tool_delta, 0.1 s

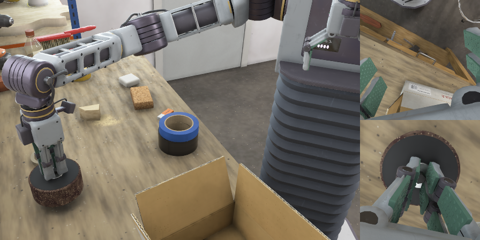R -283 549 612, 0 100 1, 63 0 -77, 12. L 343 345 704, 0 100 0, 94 0 -35, 112. Camera 645, 1 56 83, 100 -1 0

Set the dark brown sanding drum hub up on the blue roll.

R518500462500500500488 L501501500500500500500
